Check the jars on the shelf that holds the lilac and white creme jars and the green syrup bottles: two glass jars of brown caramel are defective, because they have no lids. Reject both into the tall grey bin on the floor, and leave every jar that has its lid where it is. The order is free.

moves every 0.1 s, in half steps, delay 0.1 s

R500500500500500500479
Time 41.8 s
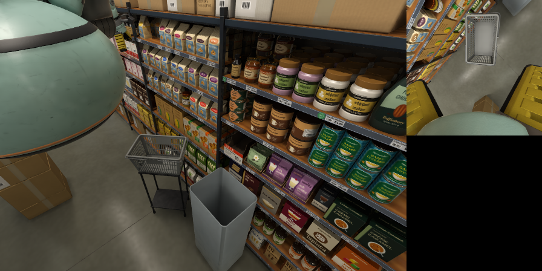C538 R408552507520596520506520402087e391509457

R512498503499498496500
R532496506498496487500
R562490509495492476500e511520522
R587486512491486464500
R605486513486478455500
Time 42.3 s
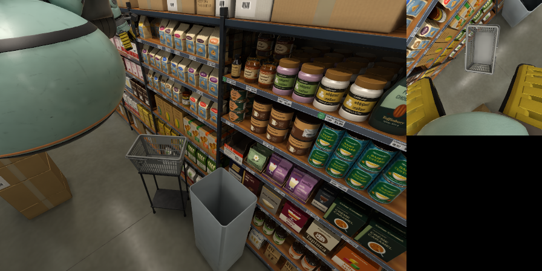C538 R419550509533593518514514402073e394512461

R606486515481470452500
R604486512476464451500
R594488509471462454500
R584490505466460458500
R577492502464462462500
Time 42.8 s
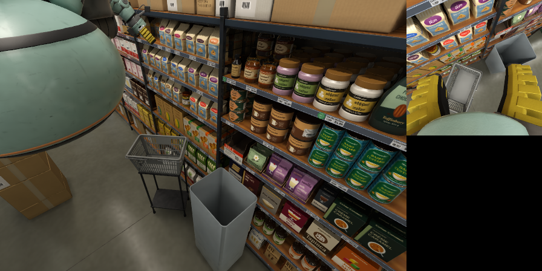C538 R443547512562577514543482412067e399516466

R570492500461462464500
R567492499459462466500
R562496496454460469500
R561500494453462470500
R558500491452464473500
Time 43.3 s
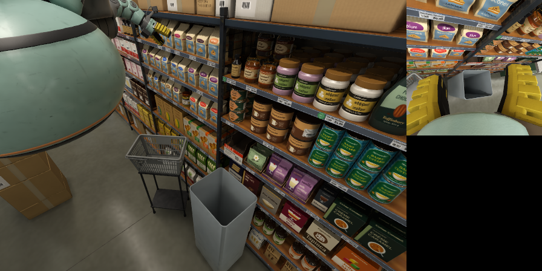C538 R460546511577562510556440444067e405518467

R556502491451464474500
R555504486448464477500
R555504486449464478500
R558504484449466478500e588636501
R558508484444464479500e605622496
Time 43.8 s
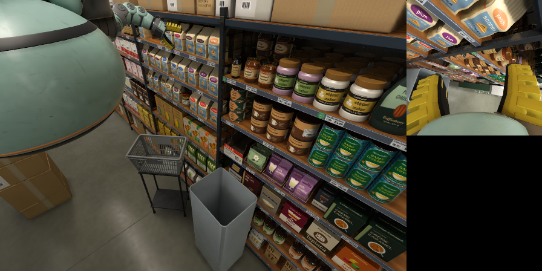C538 R474545508585551509552416486067e413529467

R564520482432458479500e617608489
R566528478422454479500e614588482
R571528471426460481500e603570477
R569522468436466485500e588548474
R569518468443470488500
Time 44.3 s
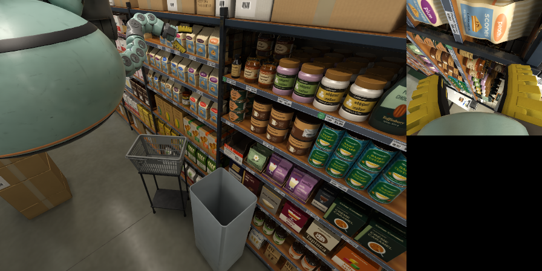C538 R489548502590542511533418547067e437548463

R571520464442470489500
R573520460443470490500
R575522456444468492500
R580522453444466492500e553554470
R586524451445466494500e546552468
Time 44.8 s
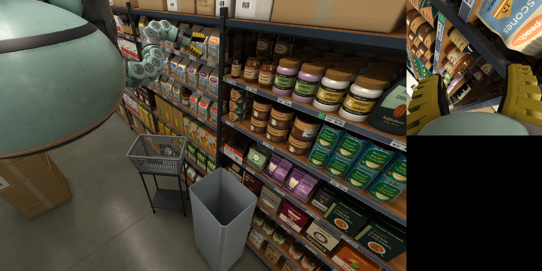C538 R506553492590541514509450586067e455556453

R592526443445464494500e552544459
R598528437448466494500e558534447
R585528443456466495500e550526453
R580526447460468497500e542520459
R568522454469474498500e533514468
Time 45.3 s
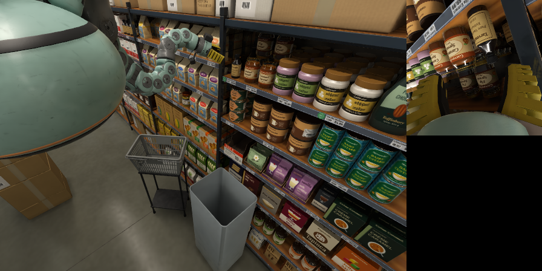C538 R528561478586546521481490598067e467564443

R549516466479480498500e524508479
R527510480487488500500e512506489
R511504492
hold
hold
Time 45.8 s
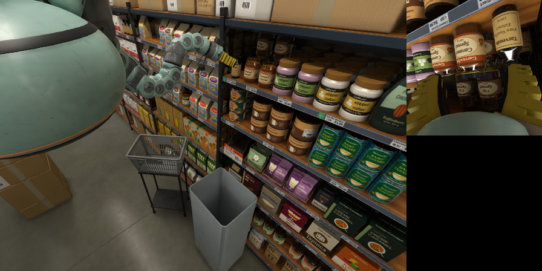C538 R535563473584548524472500596067e470565440

hold
R520500503
R544498505e517488512
R569496505500498500500e532478519
R580496510e542470519
R585496513e550464513
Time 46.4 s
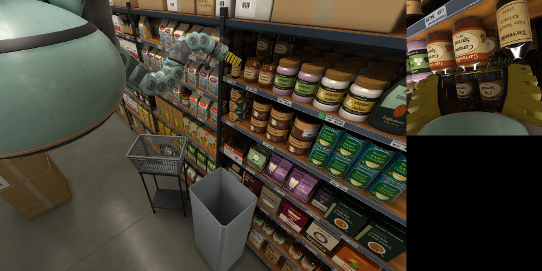C538 R545563474584549525472500596067e476561443

R579496518e550458510
R566494518502498499500e545462504
R555496516e546468498
R548496511502498499500e539470498
R548488507e533466500
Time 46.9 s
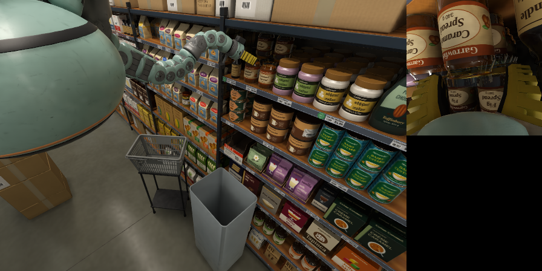C538 R561563478584549525471501596067e488553444

R522496506e516472495
hold
R498494501
hold
R500488500
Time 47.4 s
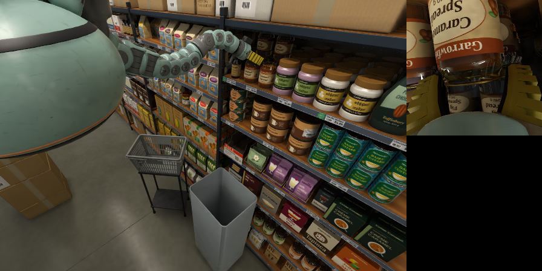C538 R566563479584549526471500596067e489549444

hold
R500500500
R498500501500500500460
R498500501500500500460
R500500500500500500460
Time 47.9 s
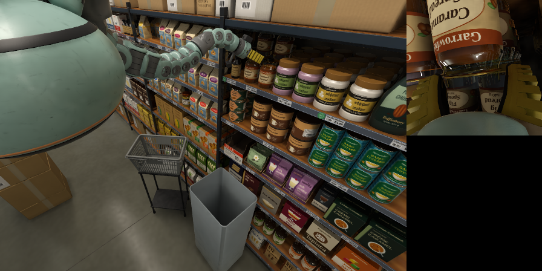C538 R566562479584548526471500596067e490549444

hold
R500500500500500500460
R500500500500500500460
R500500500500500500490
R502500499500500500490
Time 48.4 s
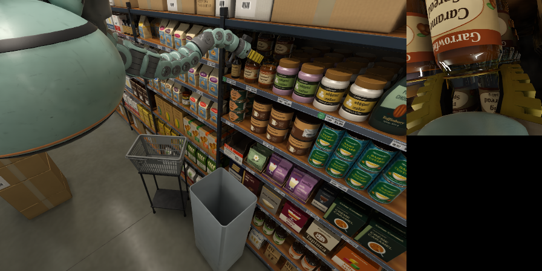C538 R566563480584548526470499596054e490549444

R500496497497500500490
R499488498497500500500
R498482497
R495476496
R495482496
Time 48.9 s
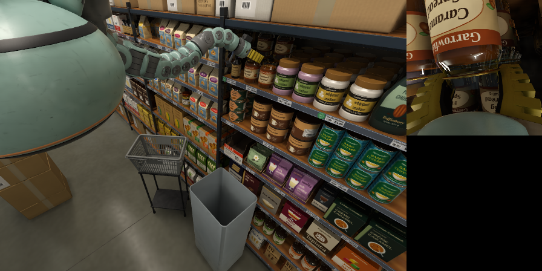C538 R565561479583549526471500596054e489548444

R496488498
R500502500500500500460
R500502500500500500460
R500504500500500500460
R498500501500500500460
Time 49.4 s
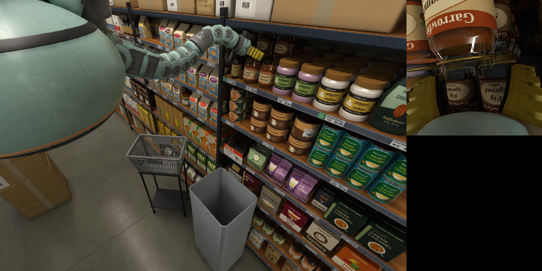C538 R565559478584548526470500596075e489548444

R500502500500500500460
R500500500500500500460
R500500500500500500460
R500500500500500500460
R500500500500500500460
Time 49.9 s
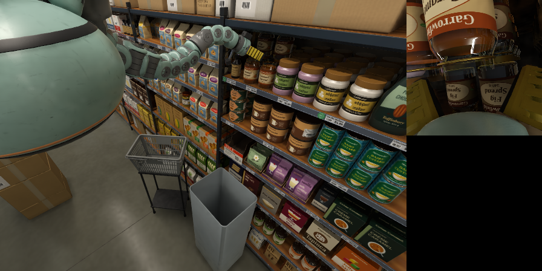C538 R565559478584548526470500596082e489548444

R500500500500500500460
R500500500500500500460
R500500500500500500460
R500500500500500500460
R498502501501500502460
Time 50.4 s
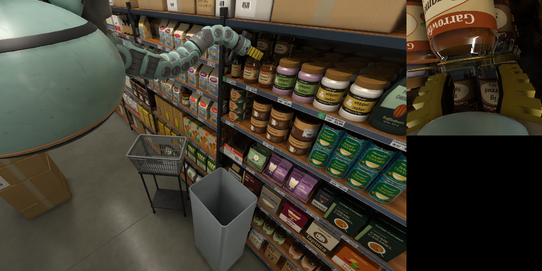C538 R565559478584548526471500596047e489548444

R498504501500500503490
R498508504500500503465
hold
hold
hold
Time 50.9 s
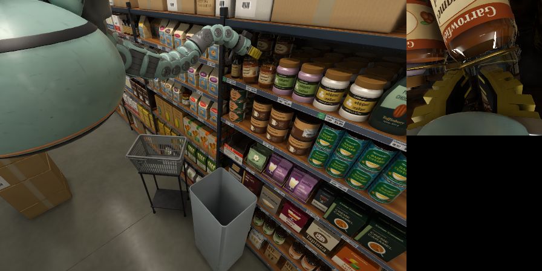C538 R565559478584548525471500596018e489548444

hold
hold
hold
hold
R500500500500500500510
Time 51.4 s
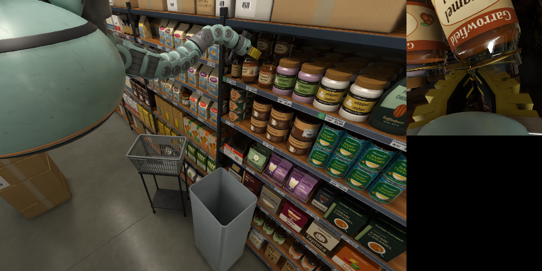C538 R565559478584548526471500596002e489548444

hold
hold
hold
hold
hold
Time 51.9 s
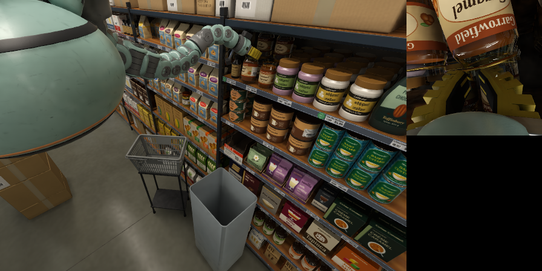C538 R565559478584548526471500596018e489548444

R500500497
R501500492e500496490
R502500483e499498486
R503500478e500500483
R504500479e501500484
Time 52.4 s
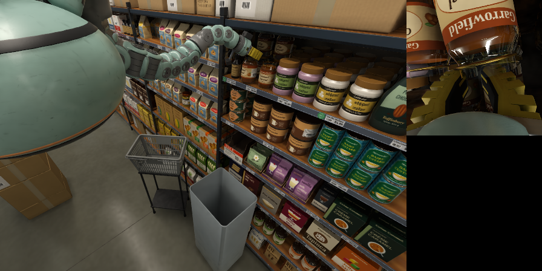C538 R565559477584548526470500596018e489548442

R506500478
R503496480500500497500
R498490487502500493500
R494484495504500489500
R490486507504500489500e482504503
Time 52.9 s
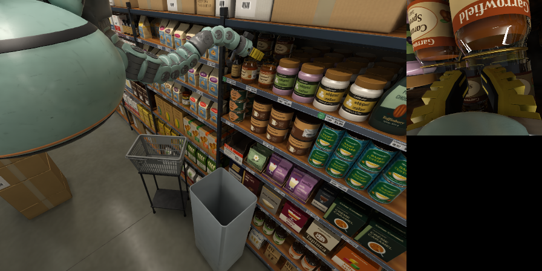C538 R565558472585546526470500596018e487550440

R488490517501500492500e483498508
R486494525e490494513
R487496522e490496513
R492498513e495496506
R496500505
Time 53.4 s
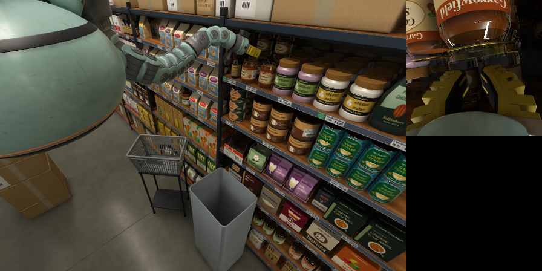C538 R562556477587541527470500595018e484549442

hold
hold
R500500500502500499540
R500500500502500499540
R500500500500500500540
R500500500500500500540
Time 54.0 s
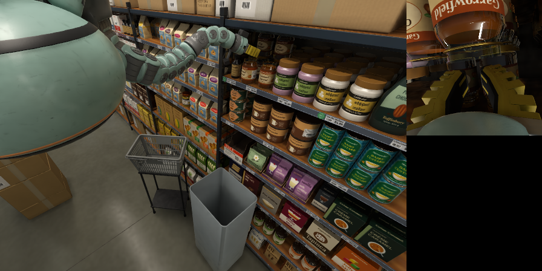C538 R562556477587541527470500596018e484549442

R500500500500500500540
R500502500500500500540
R501500502500500500532
R500500500
hold
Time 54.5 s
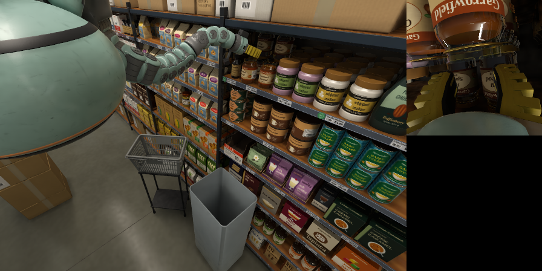C538 R562556477587541527471500596055e484549442

hold
R500502500
R500512503498500504500
R498522504498500507500
R498528504499500508500
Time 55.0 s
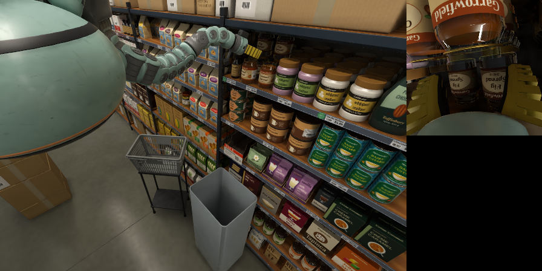C538 R562557477587542527470500596067e484549442

R498530504499500508500
R500526503498500507500
R500520503498500507500
hold
R500504500
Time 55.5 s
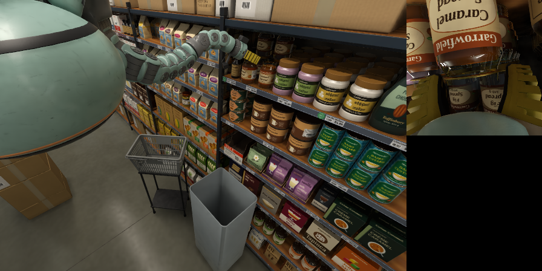C538 R562563478584548526471500596067e486550442

hold
hold
R500500500500500500473
hold
hold
hold
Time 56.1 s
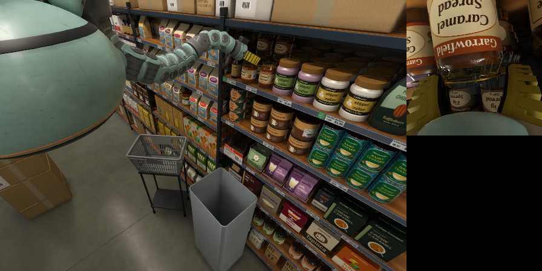C538 R561564478584548526471499596066e486550442

hold
hold
hold
R500494500
R500486500
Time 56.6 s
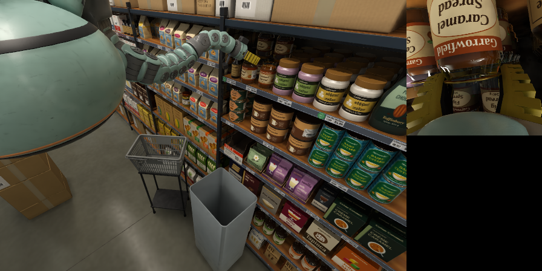C538 R561564478584548526470499596055e486550442

R501480502
R501478502e504480495
R500484500e504482492
R499488498e501490494
hold
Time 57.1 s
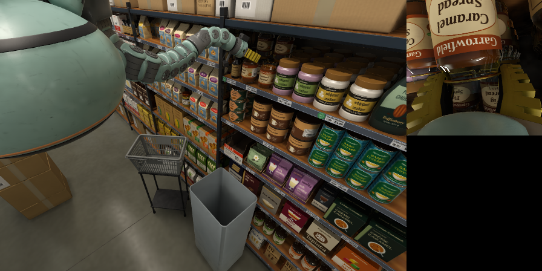C538 R561561478584548526471499596055e486547441

R500492500
R500496503
hold
R496496498
R482496486
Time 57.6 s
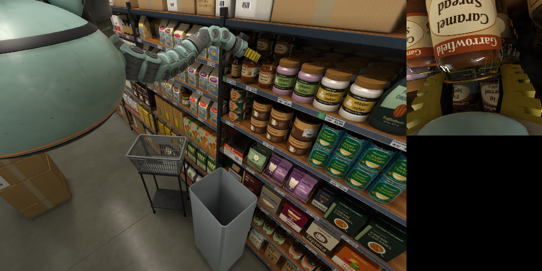C538 R561560478584548526471499596055e486547441

R467496470500504500500
R451500452500514500500
R440500440500526500500
R432512433500532503500
R434526432499534506500
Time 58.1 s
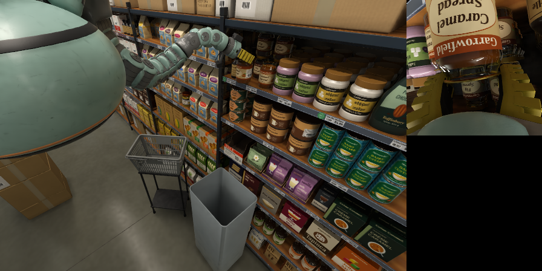C538 R550560468586548518480499598055e468552446

R448552437499526508500
R464576445497518510500
R481594454497510512500
R488604461498504514500
R494604465499500516500e500564470
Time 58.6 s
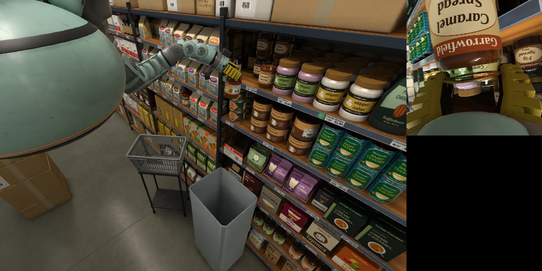C538 R540576454584554504496499600055e458561445

R492604463498500514500e502564469
R494602465498500514500
R494606465499500516500
R494602465499500516500
R492604466499498516500
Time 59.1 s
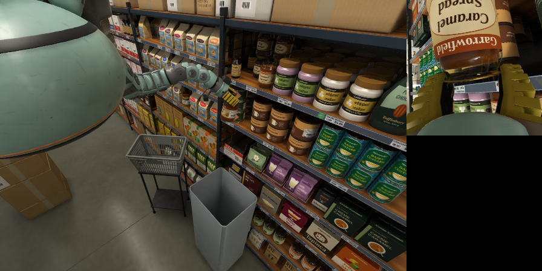C538 R539604445576564503496500600055e459575436

R493602468499498516500
R495602466498500514500
R495602466500500513500
R495602466501498514500
R495602466499498516500
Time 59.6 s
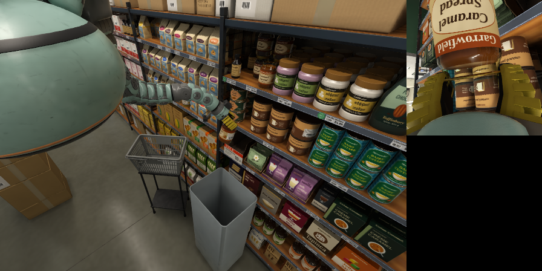C538 R537631437568573502496500600055e463585427

R494600469498498514500
R493596470498498514500
R494584475500498513500
R496562481500500510500
R498540491500500507500
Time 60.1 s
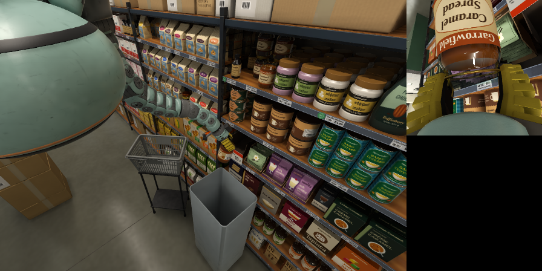C538 R535655428559580502496501600055e472591416

R500516497
hold
R501496502
hold
hold
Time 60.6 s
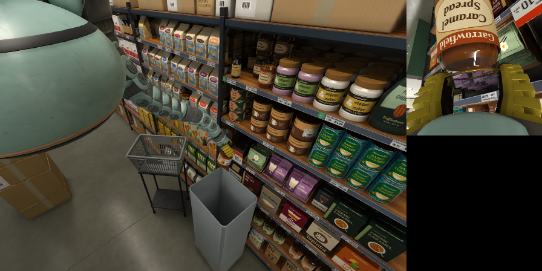C538 R535659427557582502496500600055e474591415

R501500502
R501504502
R501512502e500512500
R500518500e497522500
R498528501e496532501
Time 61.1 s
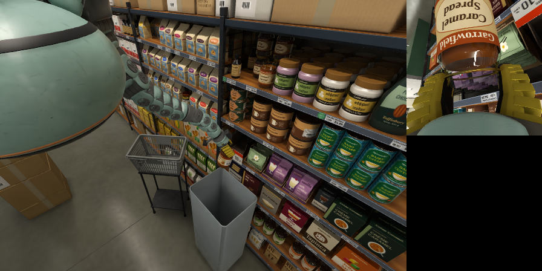C538 R535661427558582502496500600055e474594415

R503530500e500534500
R501538502e500540500
R502544499e500546500
R500552503501500502500e501550502
R502556503e510546500
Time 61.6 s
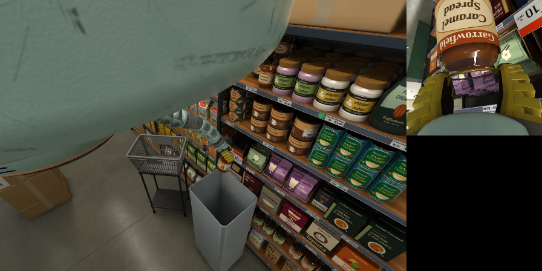C538 R535671427557582502496500600055e474604415

R501552502e510544500
R501548502e506544501
R497546502e498546501
R500544500e500544500
R500542500e500542500
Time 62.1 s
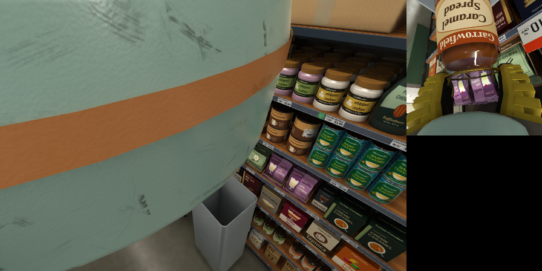C538 R535684427557582502496500600055e476616415

R500540503e498542501
R500540503e498542501
R501542502e500542500
R500544500e502542499
R501542502e500544500
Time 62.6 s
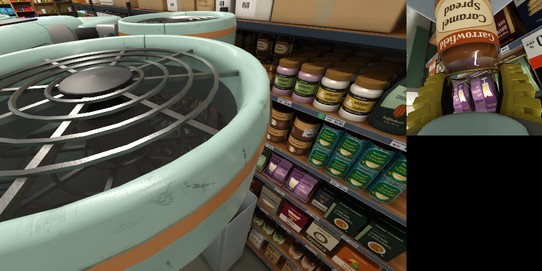C538 R535695427557582502496500600055e476626415

R500546500e500546500
R502544503e501544502
R500542503e500542500
R501540502e497544500
R502544499e500546500
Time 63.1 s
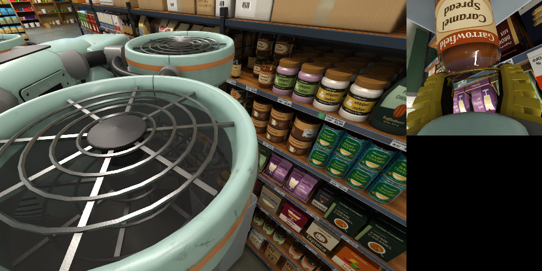C538 R535706427557582502496500600055e475638415

R501544502e503544500
R501542502e500542500
R501542502e498544501
R500540503e498544501
R501542502e500544500
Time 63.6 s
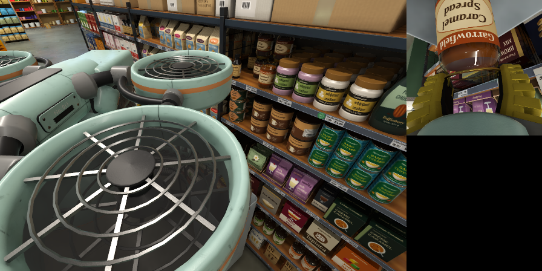C538 R535718427557582502496500600055e475649415

R501546502e502546499
R502548503e501548502
R501546502e501546502
R501542502e500542500
R500542500e499542498
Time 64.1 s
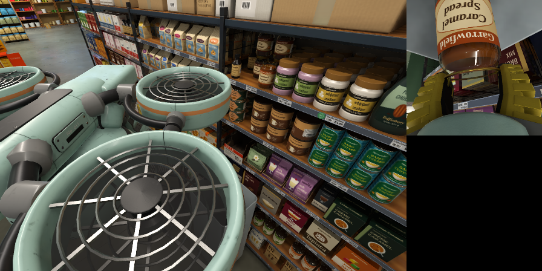C538 R535729427557582502496500600055e476661415

R501544502e500546500
R501544502e498548501
R502544503e498546501
R500544503e498546501
R500546500e500544500
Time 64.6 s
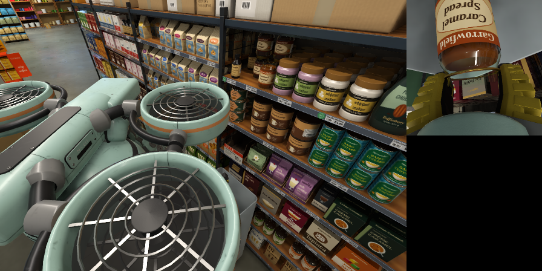C538 R535741427557582502496500600055e475673415

R500542500e500542500
R501538502e500540500
R501540502e500542500
R501542502e499544498
R501538502e493546500
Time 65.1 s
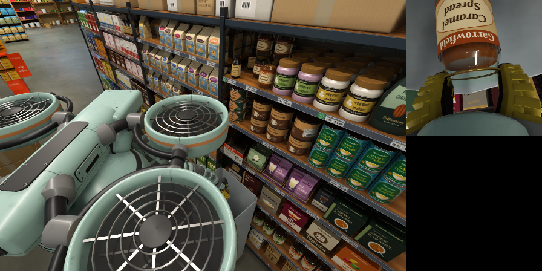C538 R535752427557582502496500600055e475684415

R501530502e490544503
R502524499e496532501
R504514502e498520501
R502508503
hold
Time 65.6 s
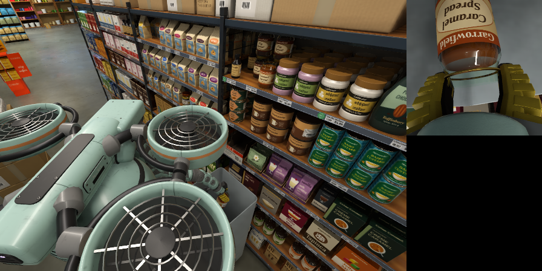C538 R535759427557582502496500600055e474691415

hold
hold
hold
R501500502
R501510502e500512500
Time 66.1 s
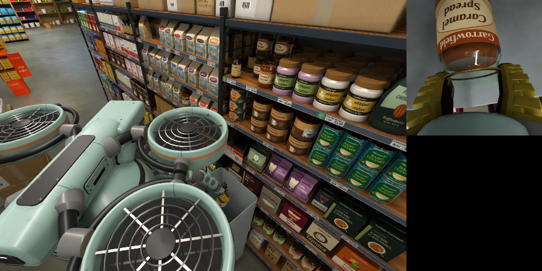C538 R535759427557582502496500600055e474691415

R501524502e498528501
R502536499e498538501
R501530502e500532500
R502514503e504516502
Re501504502
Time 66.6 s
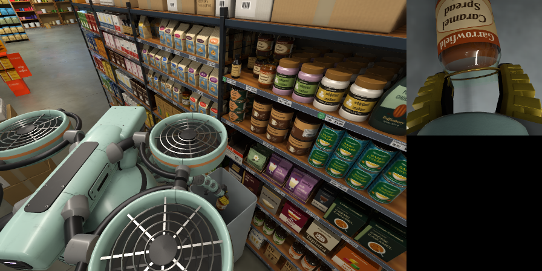C538 R535766427557582502496500600055e474698415

R502496503
hold
hold
hold
R501500502500500500516
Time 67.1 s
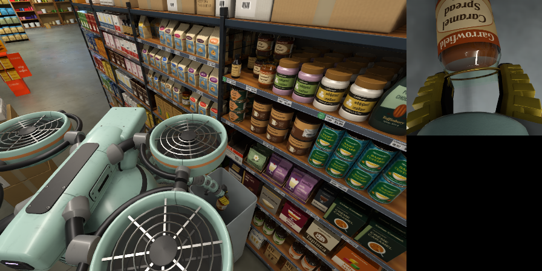C538 R535766427557582502496500600055e475698415

hold
R501500502
hold
hold
hold
